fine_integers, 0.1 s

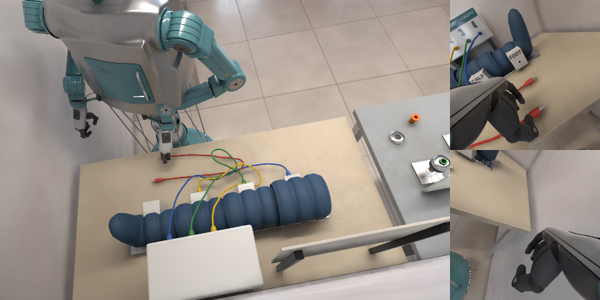R 184 -232 871, -17 3 -99, 97 -17 -17, 16, tips 17 25 106, 17 69 108, 7 44 74. L 228 106 832, 8 -21 -97, -92 -38 0, 16, tips 17 -25 107, 17 -69 108, 6 -44 74. Base. Camera 665 547 1928, -41 -16 -90, -22 97 -7
18434,-23225,87090,-23026,-19304,1663,1611,1673,2523,10646,1706,6896,10788,660,4373,7390,22814,10556,83154,24932,-16684,2795,1628,1725,-2510,10671,1737,-6903,10786,648,-4373,7399,0,0,0

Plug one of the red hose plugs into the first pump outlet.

18459,-23213,87110,-23027,-19303,1662,1629,1616,2483,10626,1708,6890,10793,661,4374,7401,22882,10492,83053,24935,-16676,2785,1630,1721,-2518,10669,1735,-6936,10733,650,-4378,7369,0,0,0
